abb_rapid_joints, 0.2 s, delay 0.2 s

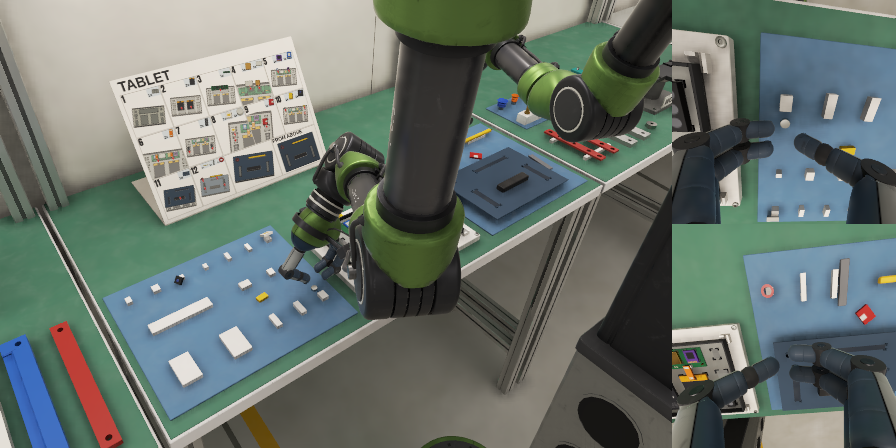R joints 21 11 83 39 -106 76, 504 -310 103, 0 0 -100, 0 -100 0, 8, tips 0 -13 129, 12 12 131, -12 12 131. L joints -30 -3 85 -38 -104 -62, 389 126 24, 0 5 -100, 0 100 5, 19, tips 0 18 129, 12 -18 130, -12 -17 131. Torso joints 814. Base. Camera -180 516 722, 61 -47 -64, -60 -80 2
T_ROB_R: MoveAbsJ [20.6,10.6,83.5,38.6,-106.0,76.5], vmax, fine, tool0;
T_ROB_R: g_MoveTo 8.4;
T_ROB_R: Set_thumb [0.0,-13.2,129.4];
T_ROB_R: Set_index [11.5,12.4,130.9];
T_ROB_R: Set_middle [-11.5,12.1,131.0];
T_ROB_L: MoveAbsJ [-30.0,-2.7,85.2,-37.6,-104.0,-62.2], vmax, fine, tool0;
T_ROB_L: g_MoveTo 18.7;
T_ROB_L: Set_thumb [0.0,18.4,129.4];
T_ROB_L: Set_index [11.5,-17.5,130.3];
T_ROB_L: Set_middle [-11.5,-17.2,130.5];
Set_torso [813.9];
Set_base [0.0,0.0,0.0];

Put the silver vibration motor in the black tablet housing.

T_ROB_R: g_MoveTo 8.2;
T_ROB_R: Set_thumb [0.0,-12.7,129.4];
T_ROB_R: Set_index [11.5,12.6,130.8];
T_ROB_R: Set_middle [-11.5,11.7,130.8];
T_ROB_L: MoveAbsJ [-29.7,-1.8,80.9,-37.0,-101.3,-60.0], vmax, fine, tool0;
T_ROB_L: g_MoveTo 14.5;
T_ROB_L: Set_thumb [0.0,17.4,129.8];
T_ROB_L: Set_index [11.5,-16.6,131.1];
T_ROB_L: Set_middle [-11.5,-15.2,129.5];
Set_base [-0.1,0.0,0.0];
